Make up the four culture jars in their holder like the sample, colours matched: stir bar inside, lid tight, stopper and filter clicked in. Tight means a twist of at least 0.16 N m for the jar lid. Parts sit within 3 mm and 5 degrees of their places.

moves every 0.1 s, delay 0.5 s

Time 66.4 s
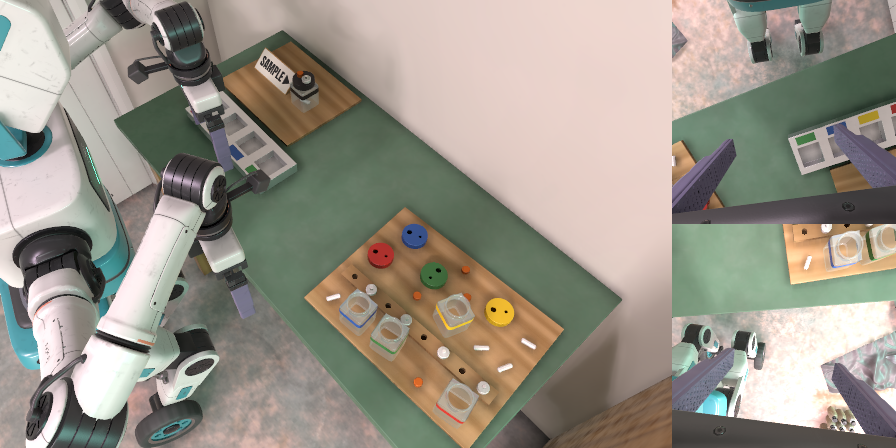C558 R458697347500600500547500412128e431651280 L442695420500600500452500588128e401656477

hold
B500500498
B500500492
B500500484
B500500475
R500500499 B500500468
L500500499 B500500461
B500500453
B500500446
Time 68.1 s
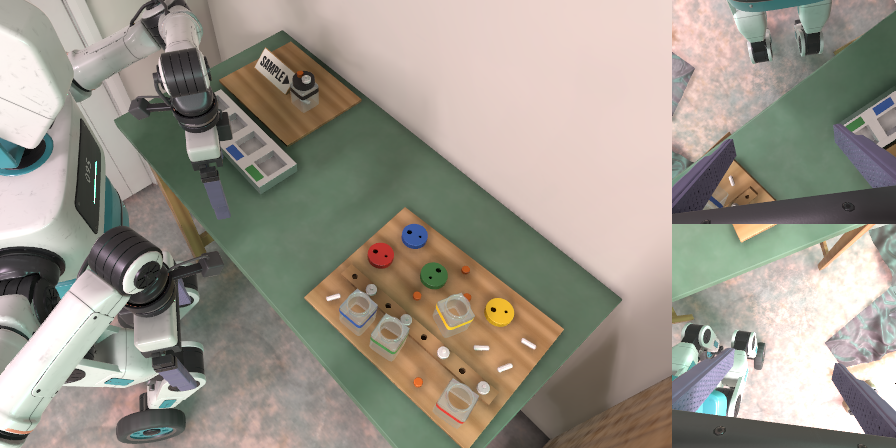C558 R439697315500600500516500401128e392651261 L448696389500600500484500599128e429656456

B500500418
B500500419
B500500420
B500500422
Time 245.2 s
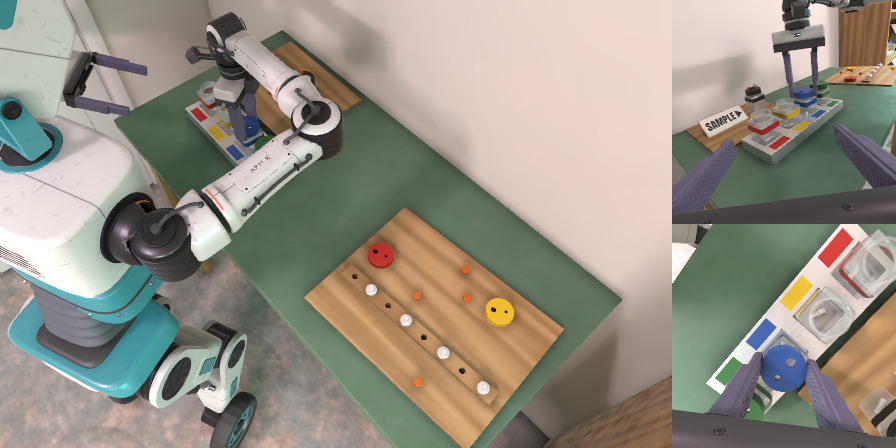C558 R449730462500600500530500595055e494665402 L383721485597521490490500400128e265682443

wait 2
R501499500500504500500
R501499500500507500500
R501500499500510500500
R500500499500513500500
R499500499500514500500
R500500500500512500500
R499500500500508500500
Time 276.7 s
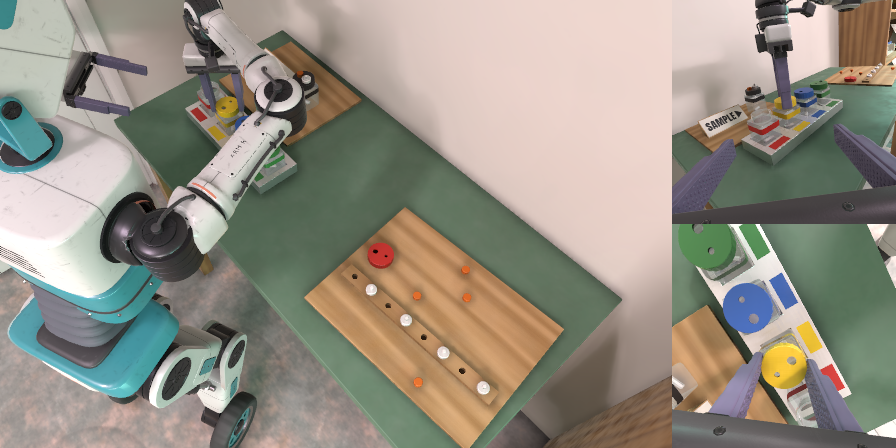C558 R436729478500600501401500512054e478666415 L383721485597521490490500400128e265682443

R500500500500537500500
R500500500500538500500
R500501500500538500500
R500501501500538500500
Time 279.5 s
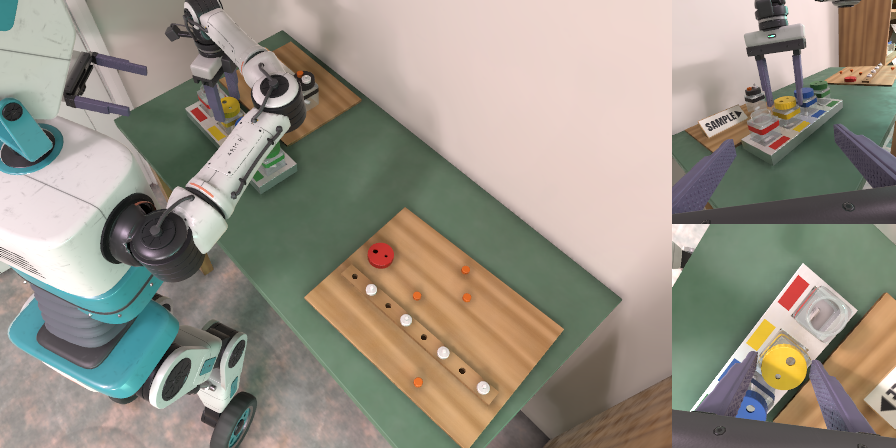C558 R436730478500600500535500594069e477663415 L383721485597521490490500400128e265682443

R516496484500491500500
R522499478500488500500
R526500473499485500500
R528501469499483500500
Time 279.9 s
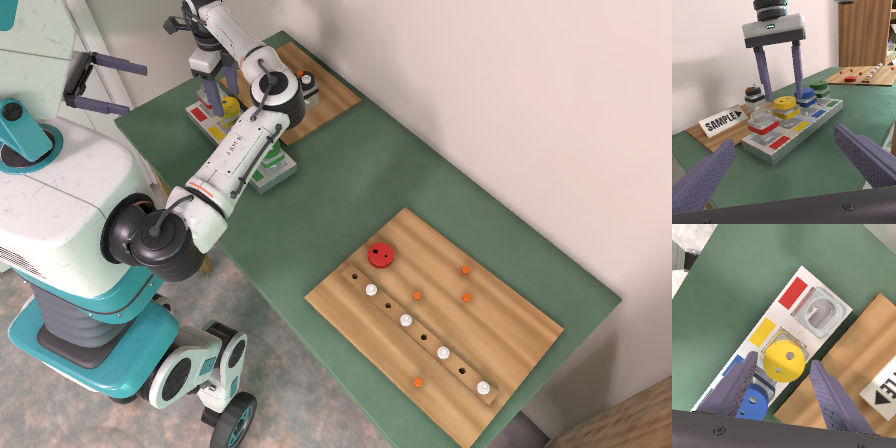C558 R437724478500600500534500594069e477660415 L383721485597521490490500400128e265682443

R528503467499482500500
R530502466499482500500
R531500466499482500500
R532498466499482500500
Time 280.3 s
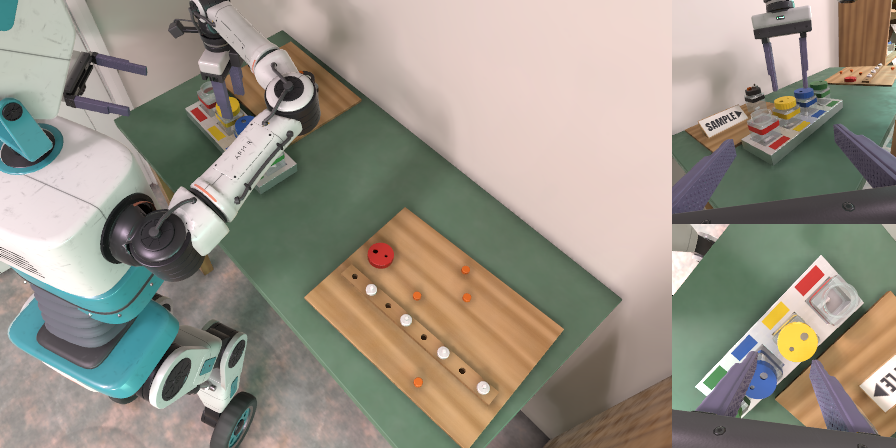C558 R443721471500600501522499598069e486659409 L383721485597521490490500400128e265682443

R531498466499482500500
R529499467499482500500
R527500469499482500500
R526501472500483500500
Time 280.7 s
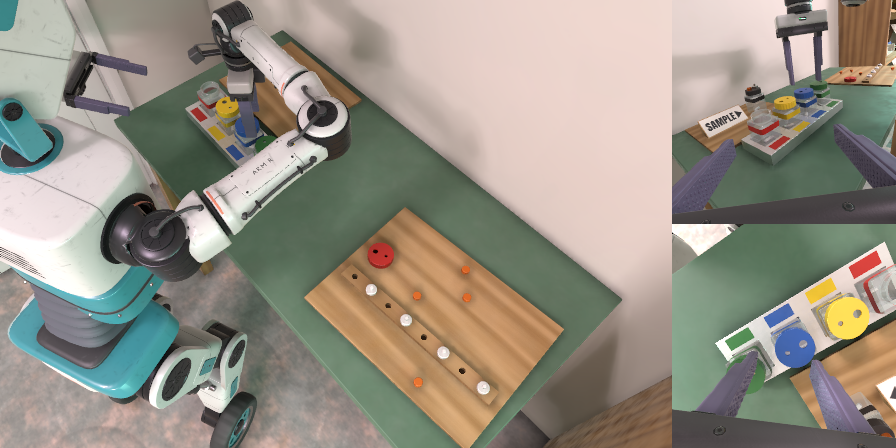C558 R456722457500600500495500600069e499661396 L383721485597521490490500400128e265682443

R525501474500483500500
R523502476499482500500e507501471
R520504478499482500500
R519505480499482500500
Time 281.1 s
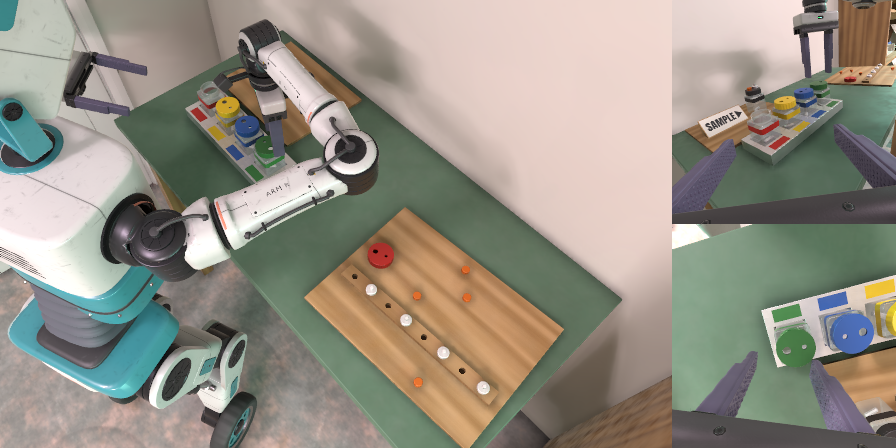C558 R469721443500600500468500595069e509662379 L383721485597521490490500400128e265682443

R520505480499482499500
R519505481500482499500
R518505482500482500500
R518505482500482500500
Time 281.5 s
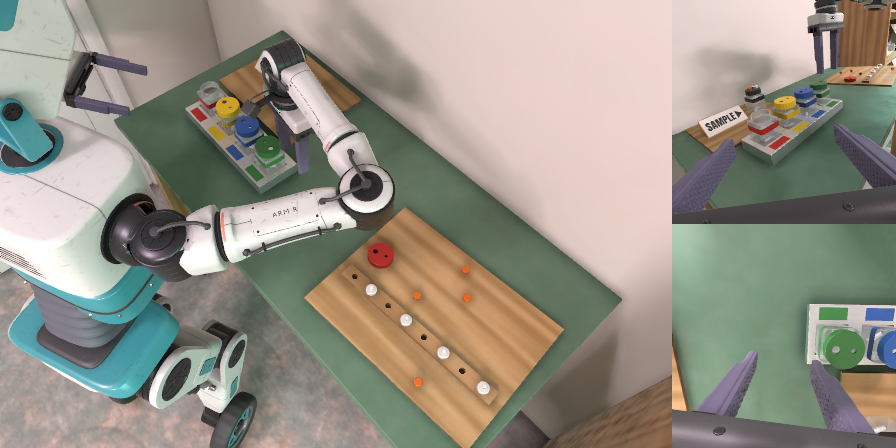C558 R480722431500600501443499582069e514664364 L383721485597521490490500400128e265682443

R518505481500482500500
R518505480500482500500
R519504481499482500500
R520505482499482500500
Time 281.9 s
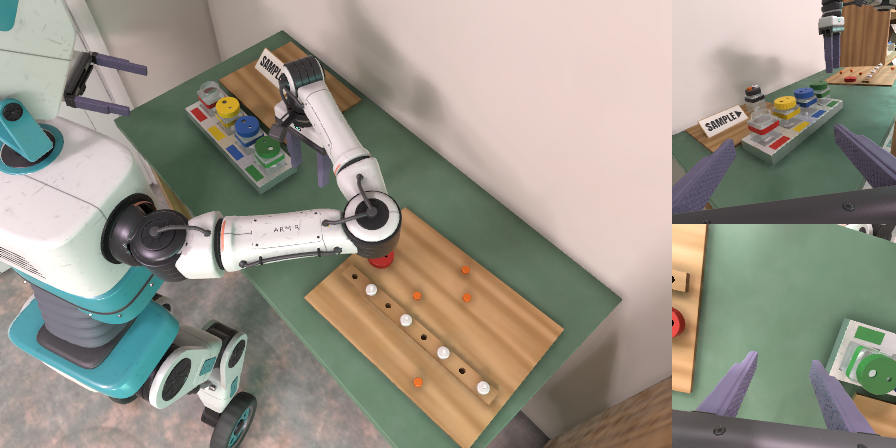C558 R489724422500600500423500564069e516667353 L383721485597521490490500400128e265682443

R520506482500482500500
R519506482500482500500
R519506482500482499500
R519505482500483499500
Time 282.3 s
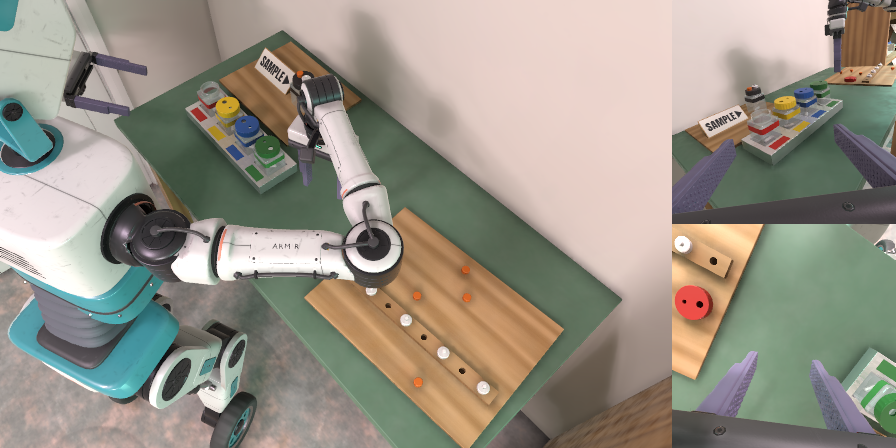C558 R497726414500600501409499541069e516669342 L383721485597521490490500400128e265682443

R518504481500483500500
R517504481500482500500
R517505481500482500500
R518505481499482500500
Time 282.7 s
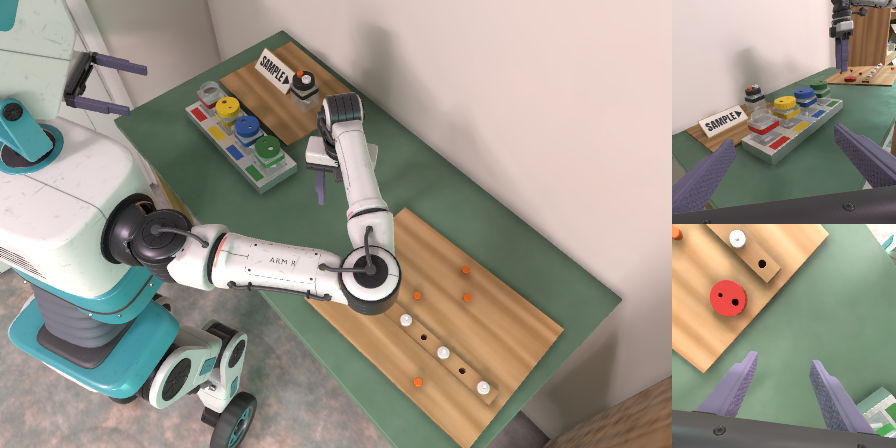C558 R505728406499600500401499514069e514670332 L383721485597521490490500400128e265682443

R519505482499482500504
R518504483500483499500
R516504484500484499500
R513505487500487500500
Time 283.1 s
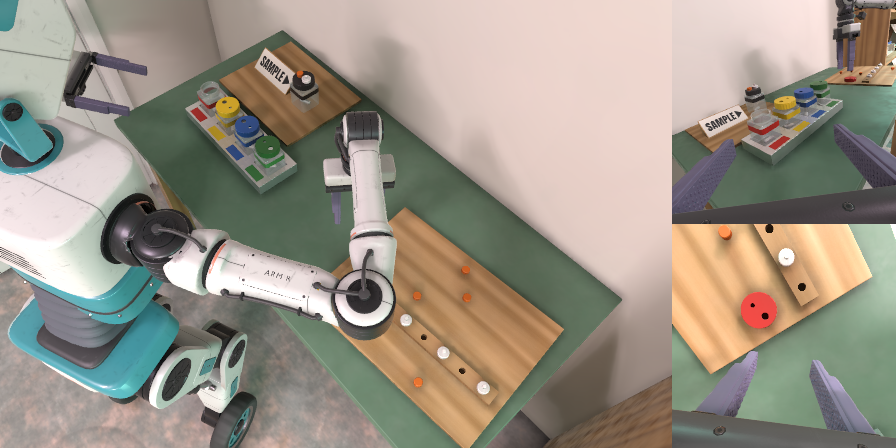C558 R513731398500600500401500487069e512671323 L383721485597521490490500400128e265682443

R510508490500490500497
R507514494500494500500
R504519497500497500500
R501516499
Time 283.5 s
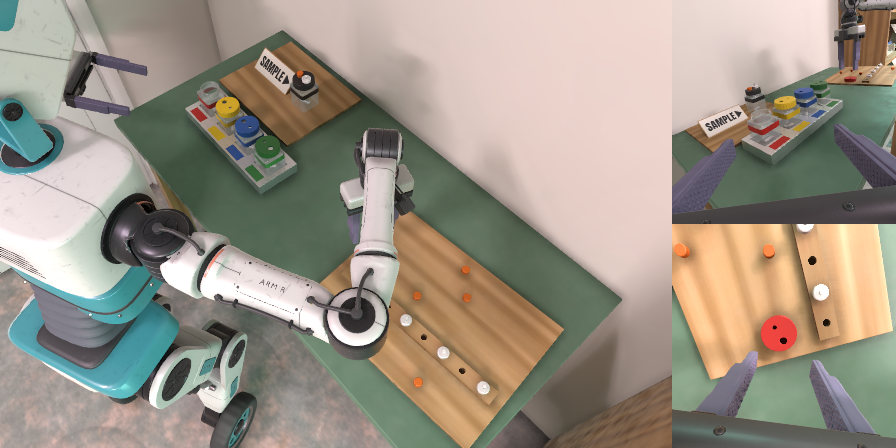C558 R521733390500600500408500461069e509672316 L383721485597521490490500400128e265682443

R500510500
R499507500
R500505500
R500503500
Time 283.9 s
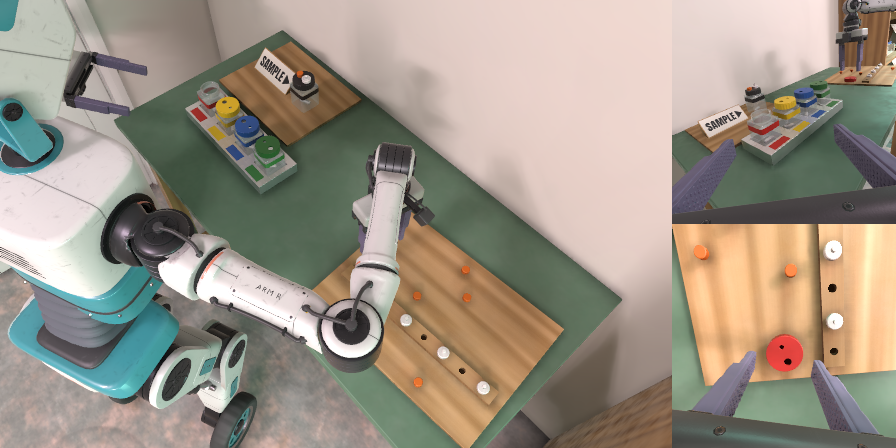C558 R526738386500600500415500447073e507672313 L383721485597521490490500400128e265682443

hold
hold
hold
R500503499
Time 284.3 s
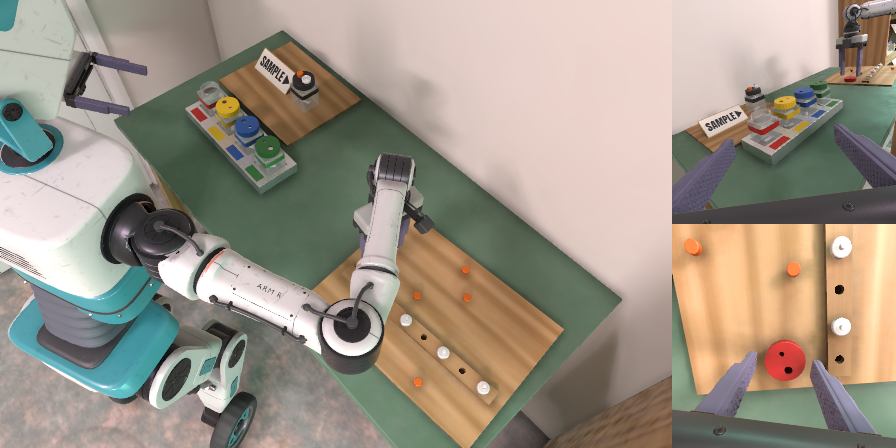C558 R526742385500600500416500446070e507672313 L383721485597521490490500400128e265682443

R499506499
R499507500
R499507501
R500507500
R500506500
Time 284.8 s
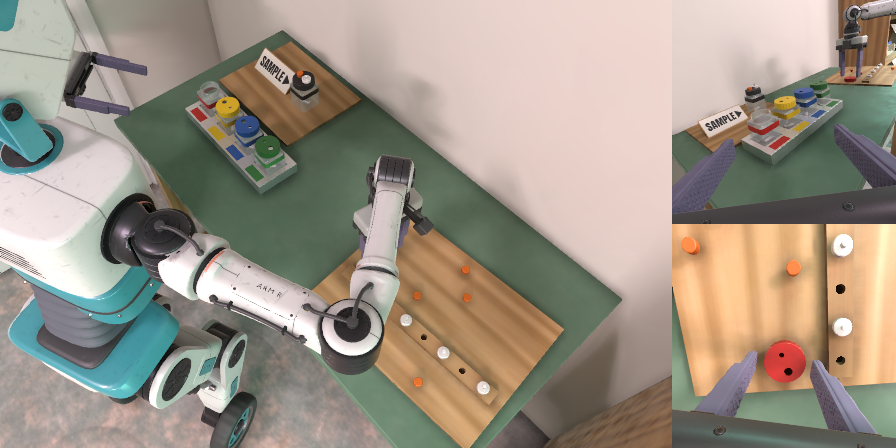C558 R526743385500600500416500446070e507672313 L383721485597521490490500400128e265682443

R500504500
hold
hold
hold
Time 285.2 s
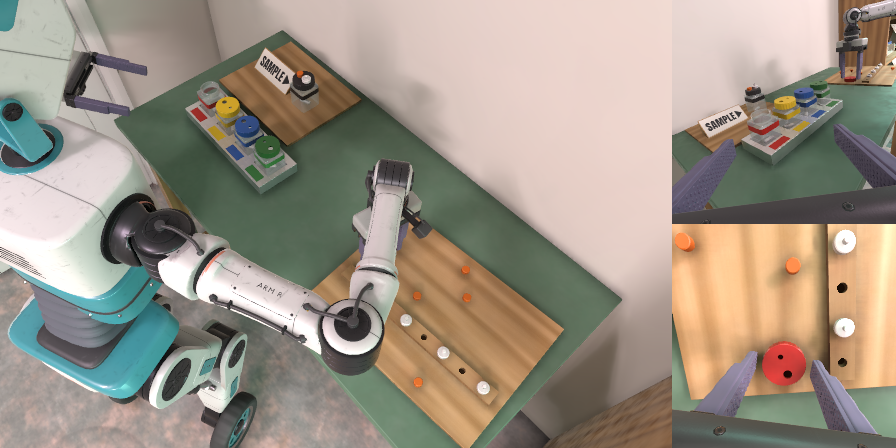C558 R526746385500600500415500447070e507672313 L383721485597521490490500400128e265682443

R500500500500500500495
hold
hold
hold
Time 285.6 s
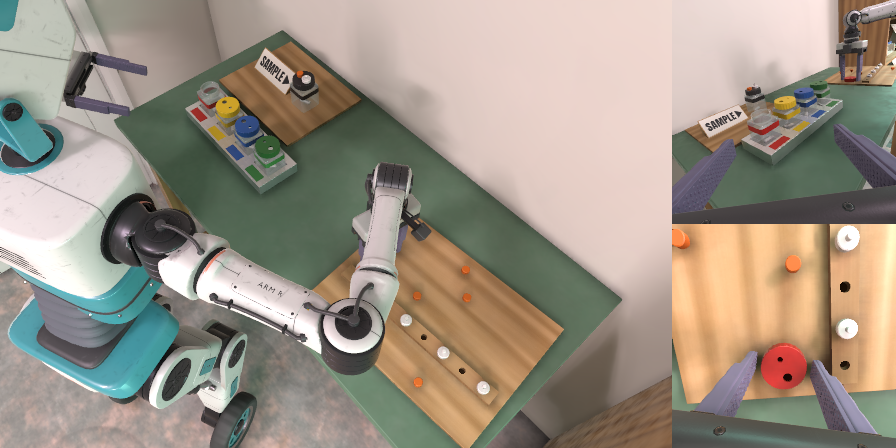C558 R526747385500600500416500447070e507672313 L383721485597521490490500400128e265682443

R500500500500499500495
hold
R500500500500500500495
hold
R500500500500500500495
hold
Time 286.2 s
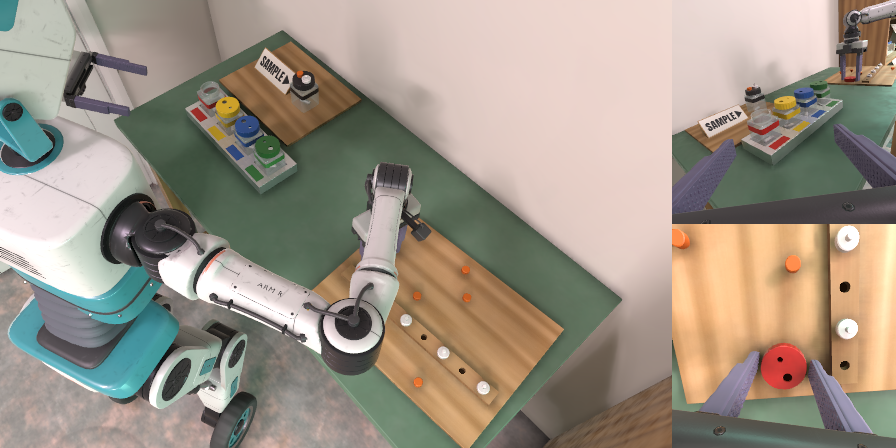C558 R526747385500600500415500447065e507672313 L383721485597521490490500400128e265682443

hold
hold
hold
hold
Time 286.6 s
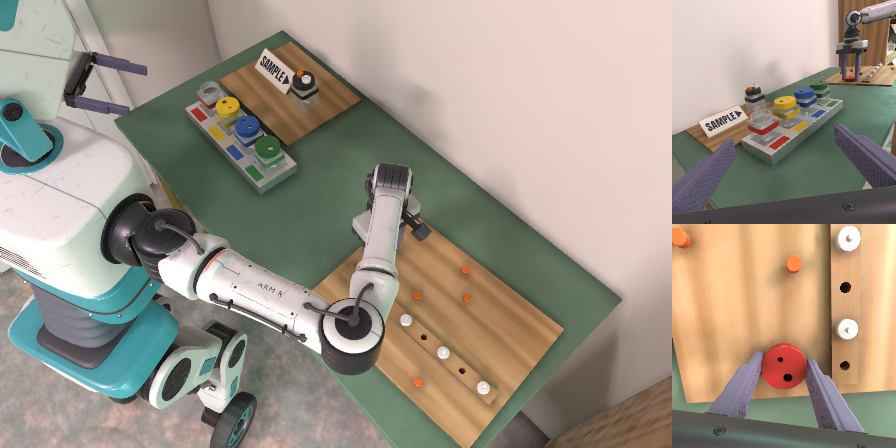C558 R526747385500600500416500446056e507672313 L383721485597521490490500400128e265682443

R500492500
R499484501
R498478502500499500500
R497478503499497500500
R496484504499493500500
R494491506500490500500
R491495509500487500500
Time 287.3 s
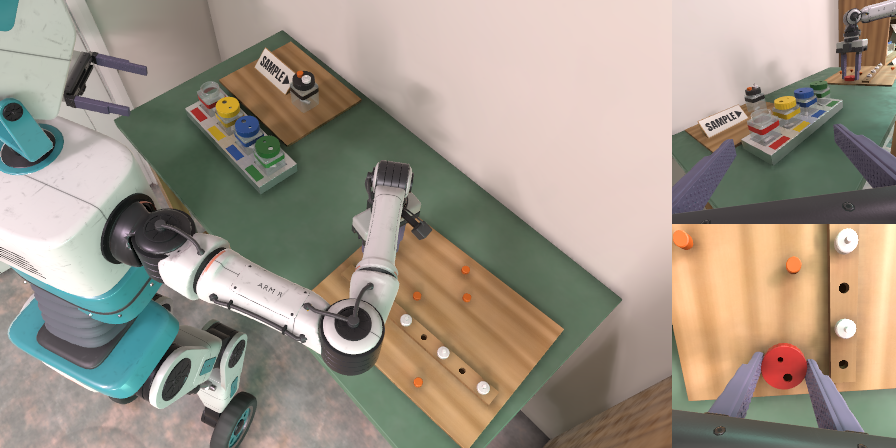C558 R526745385500600500416500446055e507672313 L383721485597521490490500400128e265682443

R489495511500485500500
R488496511500483500500
R488496511500482500500
R487495511500482501500
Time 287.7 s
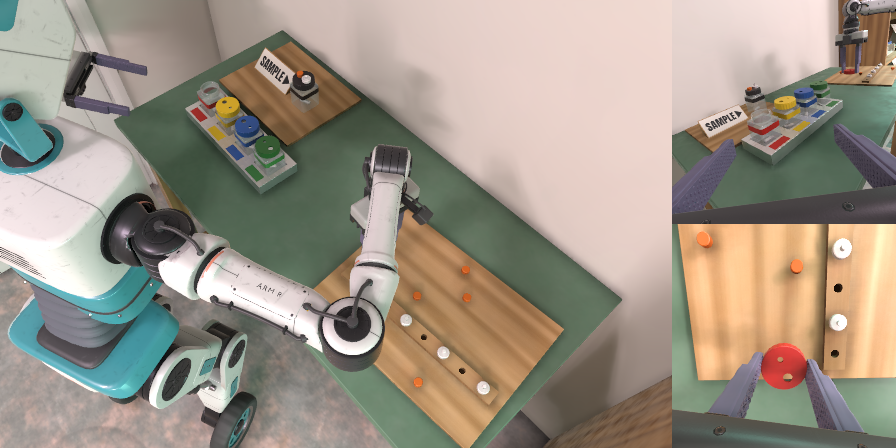C558 R524737387500600500420500440055e508672313 L383721485597521490490500400128e265682443

R487495512500482501500
R487495513500482500500
R488495513500482500500
R488495512500482500500e504496511
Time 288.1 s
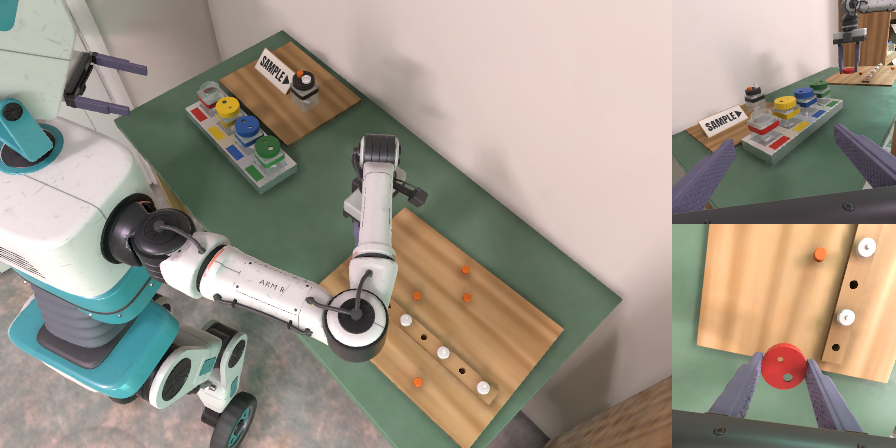C558 R519735391500600500437500423055e509672317 L383721485597521490490500400128e265682443

R488496512500482500500e504496511
R488497511500482500500e504498511
R487497511500483500500e503498511 Le499500500
R487495511500483500500
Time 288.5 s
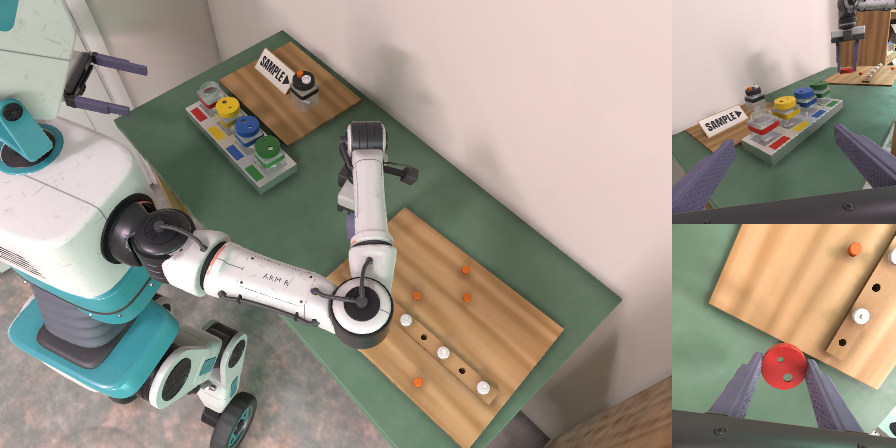C558 R514733397500600500460500408055e511672321 L383721485597521490490500400128e265682443

R487494512500482500500
R486495512500482501500
R486495512500482501500
R487494511500482500500
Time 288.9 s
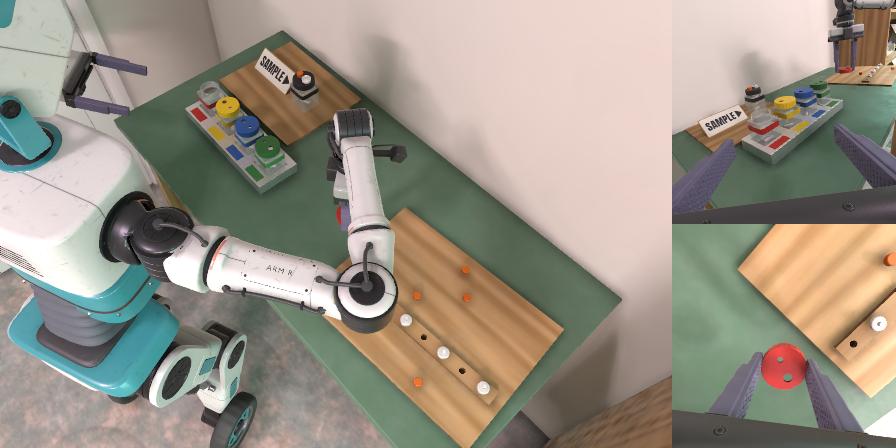C558 R508731402500600500487500401055e513671327 L383721485597521490490500400128e265681443

R488494511500482500500
R487495512501482500500
R487496513501482500500
R487496512500483500500
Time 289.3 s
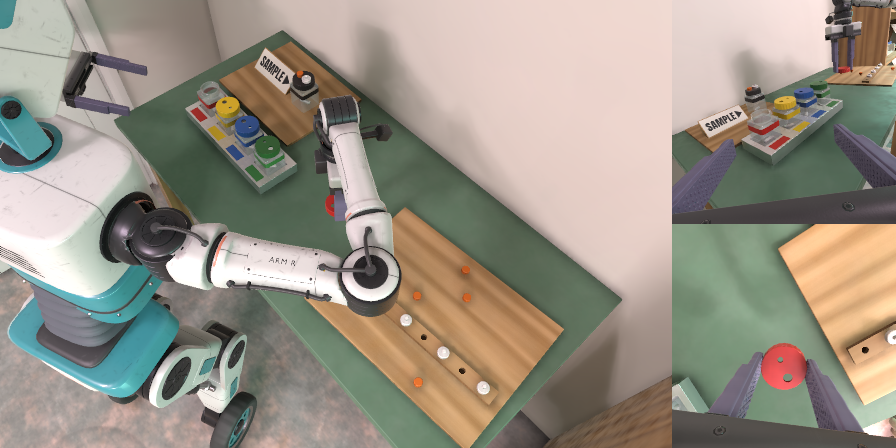C558 R502729407500600500514500401055e514670332 L383721485597521490490500400128e265681443

R488495512500483500500
R488495512500482500500e500494516
R487495511500482500500
R487495512500482500500
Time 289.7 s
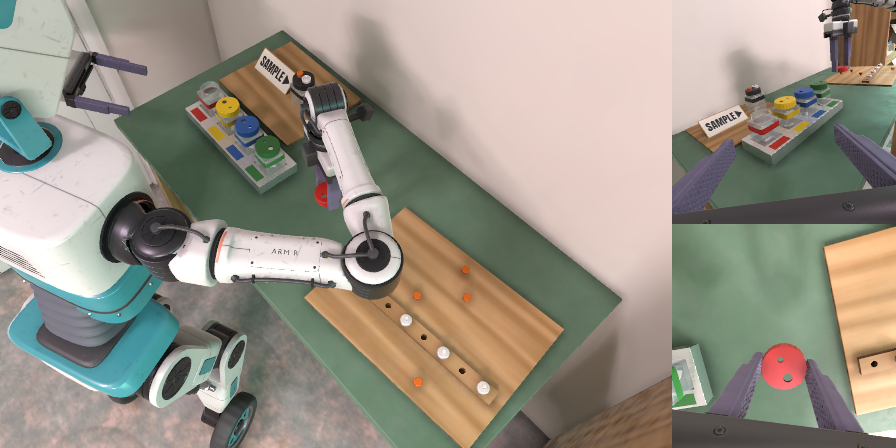C558 R497727412500600500541500409055e515669339 L383721485597521490490500400128e265681443

R487496512500482500500
R487498513500482501500
R486497514500482501500
R483496519500482500500
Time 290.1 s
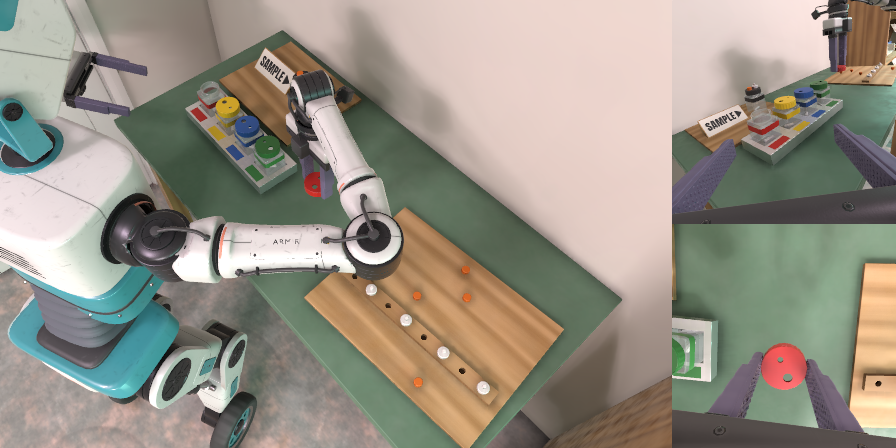C558 R491725417500600500564500423055e516668346 L383721485597521490490500400128e265682443

R479496524501483500500
R473496531501483500500
R468496536500483500500
R466497539500485500500
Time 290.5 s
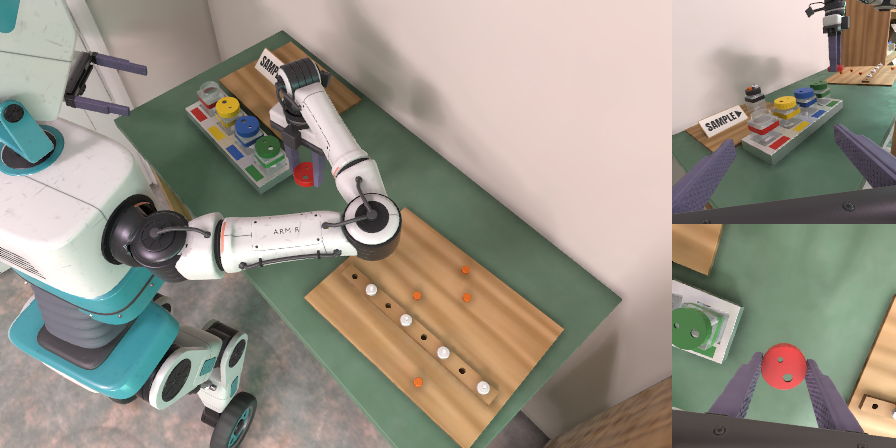C558 R485723422500600500582500443055e516666353 L383721485597521490490500400128e265682443

R467498539501488500500
R468500538501489500500
R467501537501490500500
R467501538501491500500e473495539
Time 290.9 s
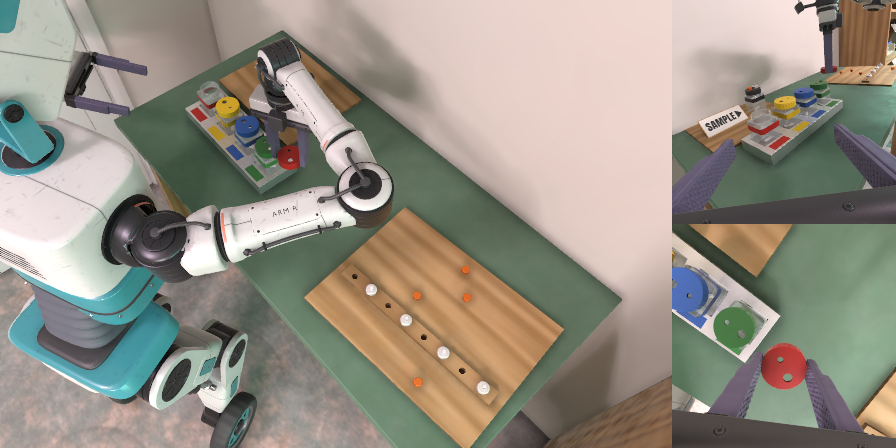C558 R475721434500600500594500467055e513665367 L383721485597521490490500400128e265682443

R467500538501491500500
R466500538501491500500
R466502539501491500500
R466501541502491500500
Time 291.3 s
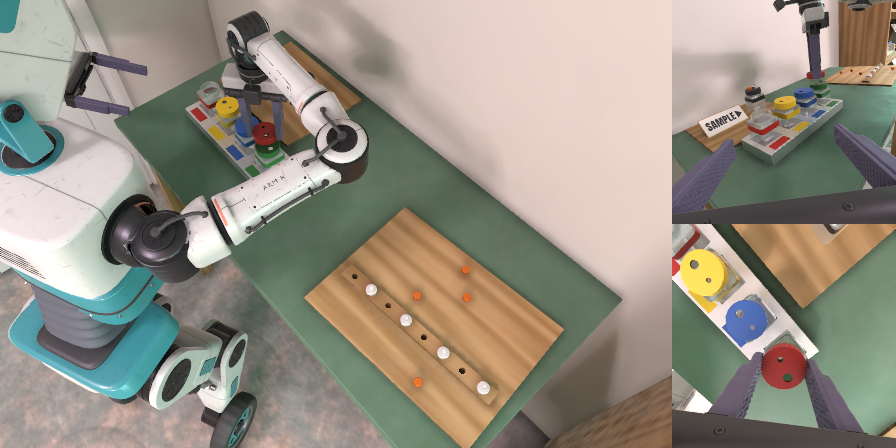C558 R460721451500600499599500486055e505664388 L383721485597521490490500400128e265682443

R466501542502491500500
R466501541501491500500
R468501537501491500500
R475500530502493500500
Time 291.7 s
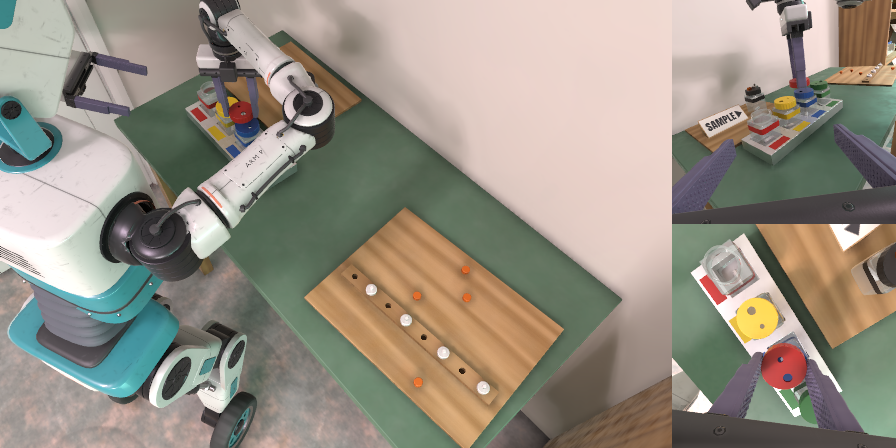C558 R443721469500600499600500501055e486662409 L383721485597521490490500400128e265681443

R482500523502495499500
R489504516501496499500
R495508510
R500508505
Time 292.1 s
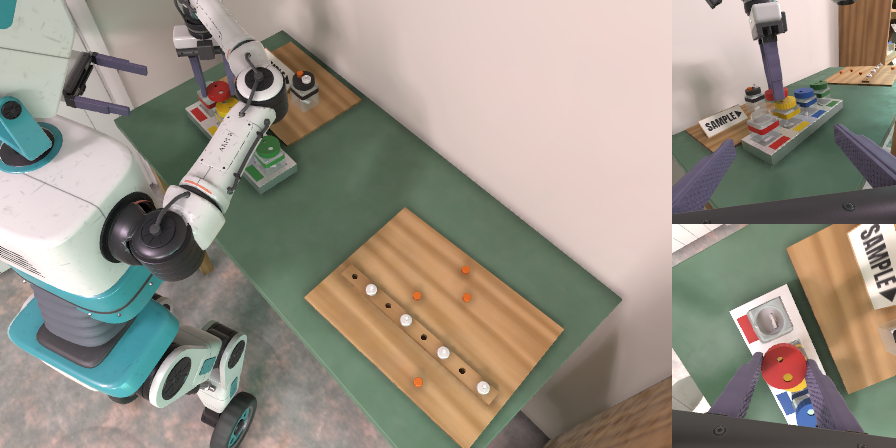C558 R430721485499600499599501514055e470662419 L383721485597521490490500400128e265681443

R501505501
R501504499
R501504499
R501502500
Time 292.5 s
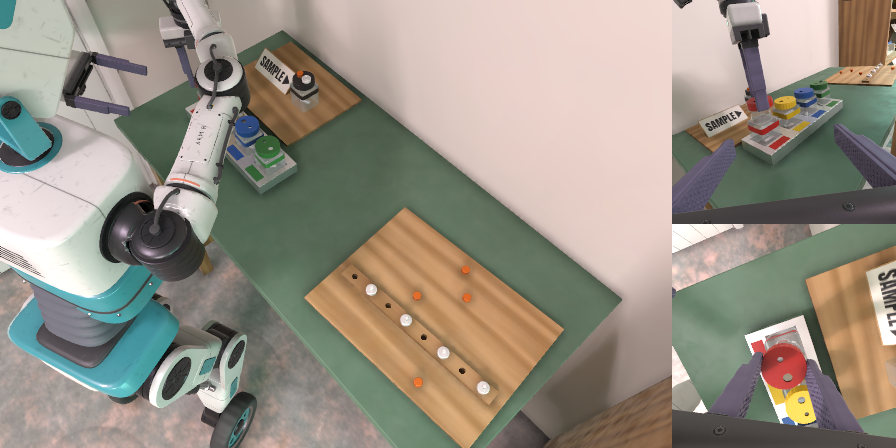C558 R422723493500600500598500521055e452662425 L383721485597521490490500400128e265681443

hold
hold
R500500500
hold
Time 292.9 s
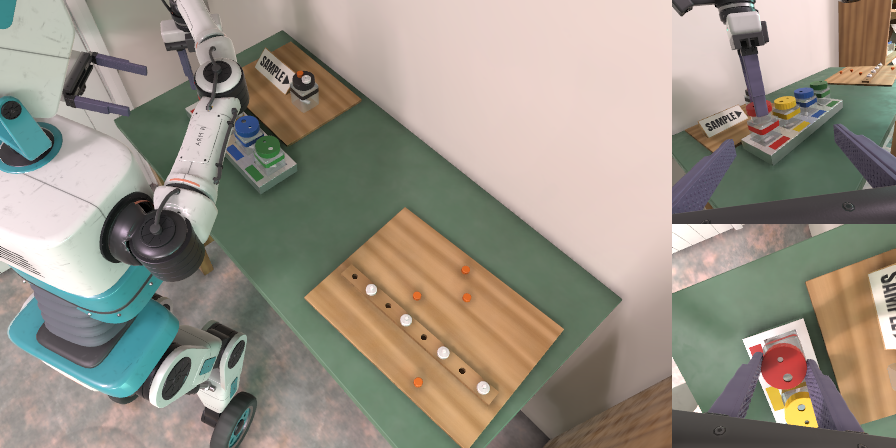C558 R423725494500600500598500521055e451664425 L383721485597521490490500400128e265681443

R501501500
hold
R501501499
R500501499
R501501499
R501501500
R501501500
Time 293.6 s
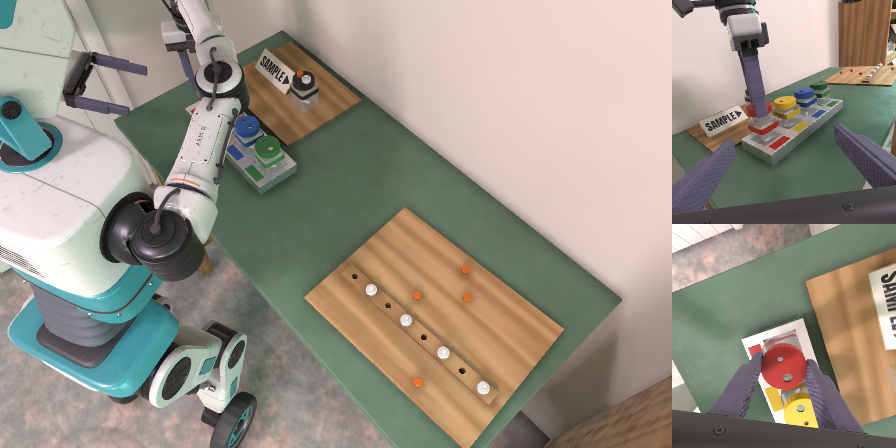C558 R423726494500600500598500521055e452664425 L383721485597521490490500400128e265681443

hold
hold
R500502500
R500504500
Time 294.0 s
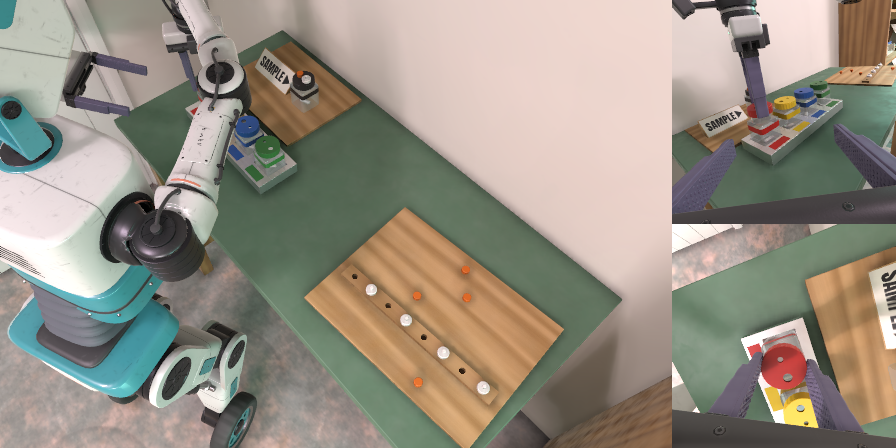C558 R423726494500600500598500521055e452664425 L383721485597521490490500400128e265681443

R500505500
R500504500
hold
hold
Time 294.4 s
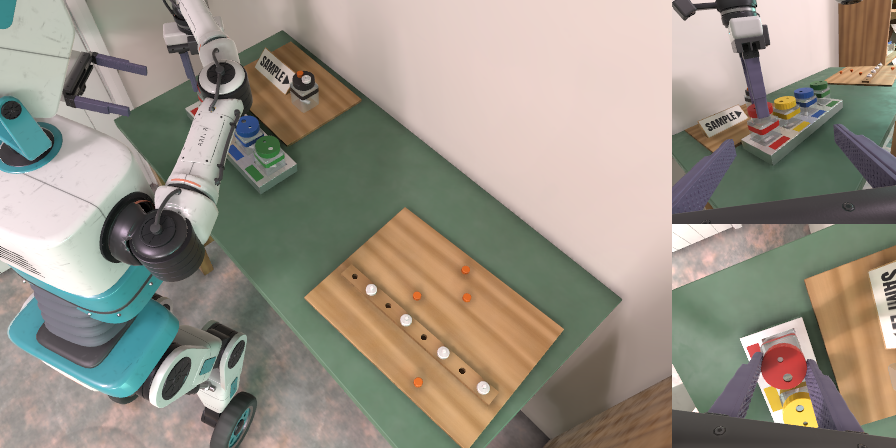C558 R424726494500600500598500521055e453665425 L383721485597521490490500400128e265681443

R500500500500507500500
R500500500500516500500
R500500500500525500500
R500500500500531500500
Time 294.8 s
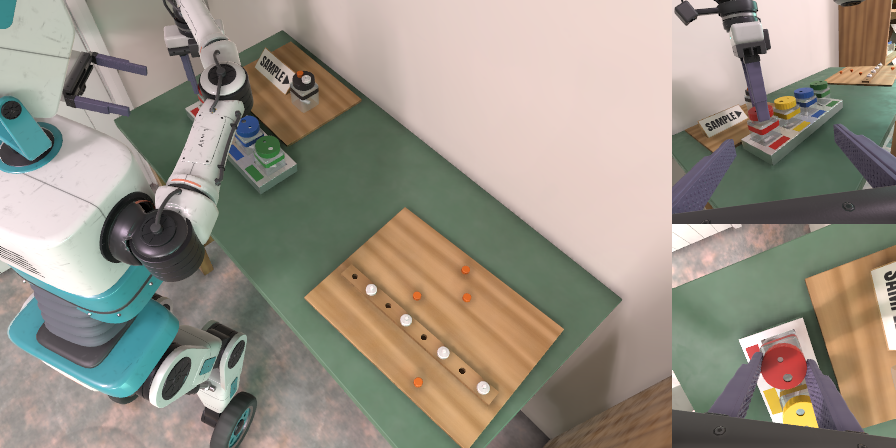C558 R424728494500600500598500521055e453665425 L383721485597521490490500400128e265681443

R500500500500535500500
R500501500500537500500
R500501500500538500500
R500500499500539500500
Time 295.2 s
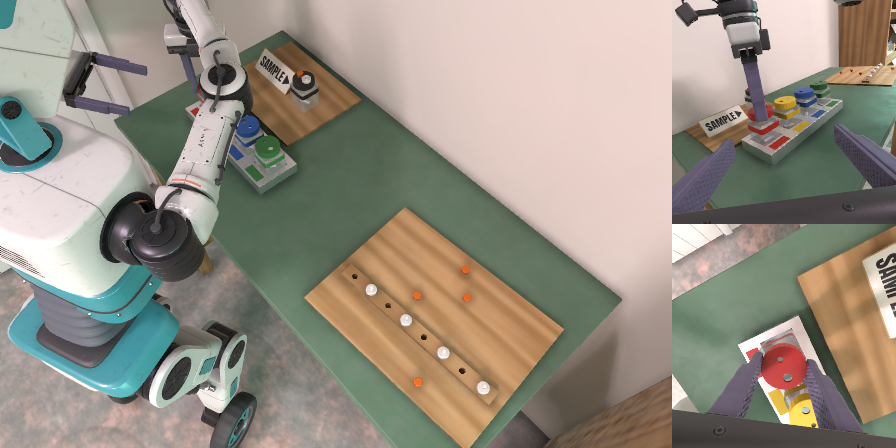C558 R424728494500600500600500505055e453665425 L383721485597521490490500400128e265681443

R500500499500539500500
R501500500500538500500
R501501500500538500500
R500501500500539500500
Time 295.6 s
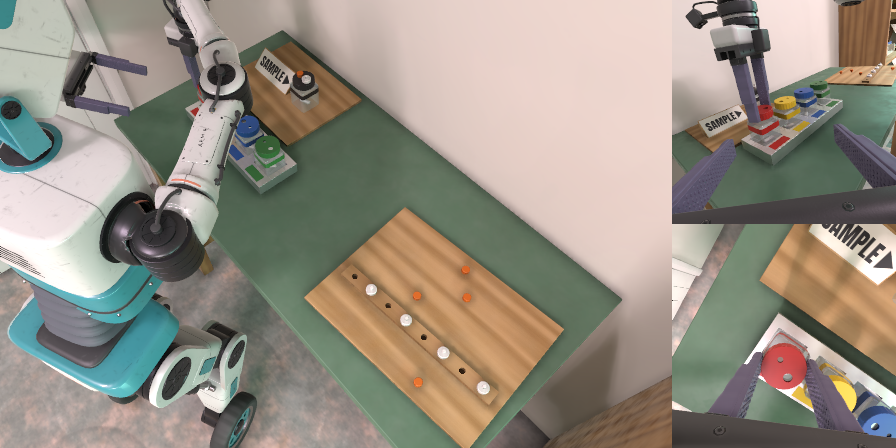C558 R423728494500600500588500453055e453665425 L383721485597521490490500400128e265681443

R500501500500539500500
R500501500500538500500
R500501500500538500500
R500502500500538500500
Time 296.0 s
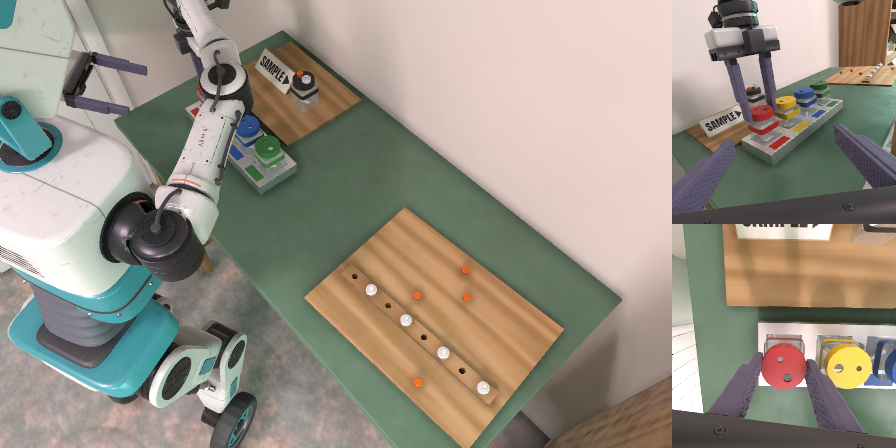C558 R423728494500600500548500412055e453665425 L383721485597521490490500400128e265681443

R500501500500539500500
R500501500500539500500
R500501500500538500500
R500501500500538500500
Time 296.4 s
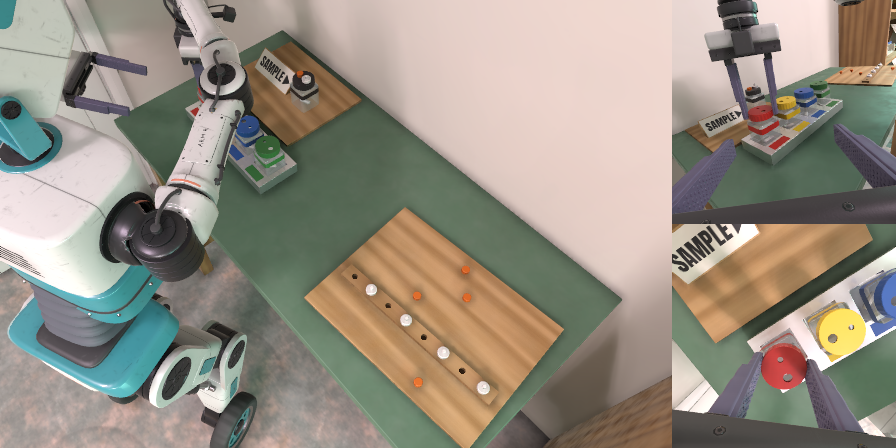C558 R423728494500600500491500400055e453665425 L383721485597521490490500400128e265681443

R500501500500538500500
R500501500500539500500
R500501500500539500500
R500501500500538500500
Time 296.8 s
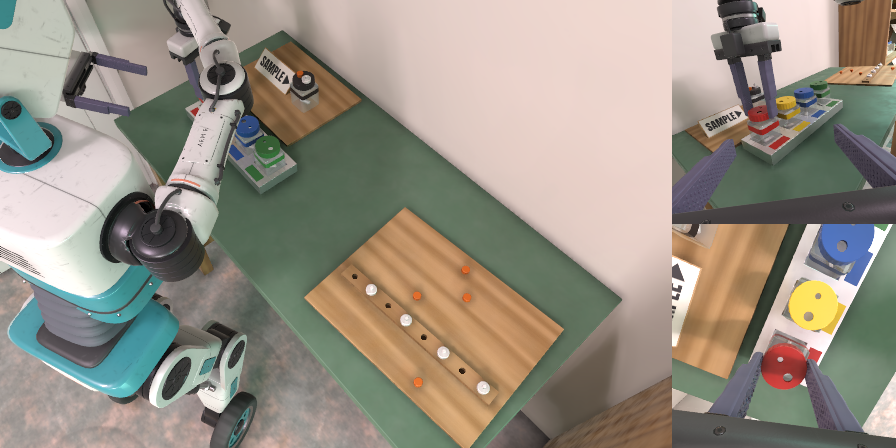C558 R423729494500600500438500422055e453665425 L383721485597521490490500400128e265681443

R500501500500538500500
R500501500500539500500
R500501500500539500500
R500501500500538500500
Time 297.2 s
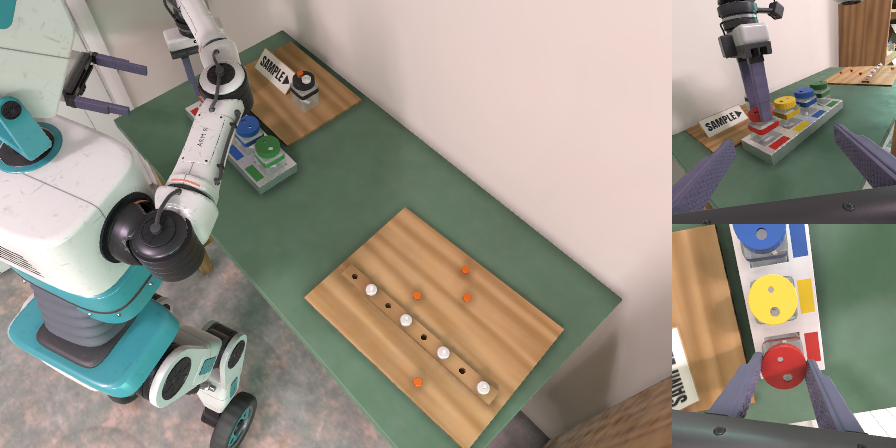C558 R423729494500600500405500469055e453665425 L383721485597521490490500400128e265681443

R500501500500538500500
R500501500500538500500
R500502500500539500500
R500502500500539500500
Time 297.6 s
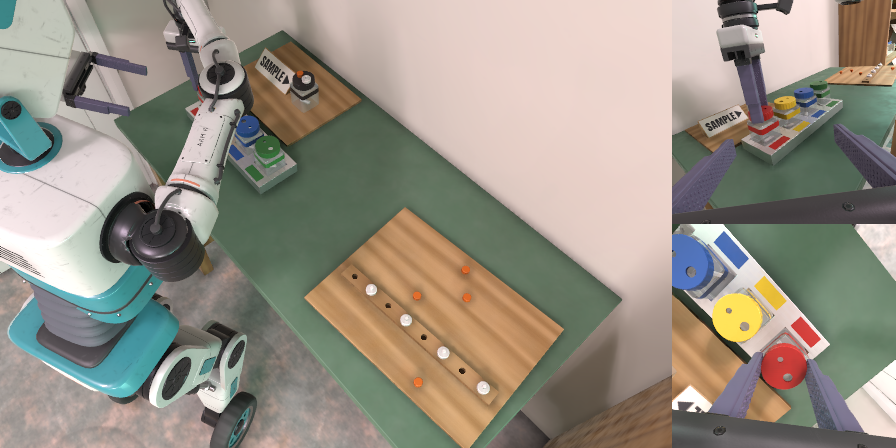C558 R423729494500600500404500527055e453665425 L383721485597521490490500400128e265681443

R500502500500538500500
R500502500500538500500
R500502499500538500500
R500501499500539500500
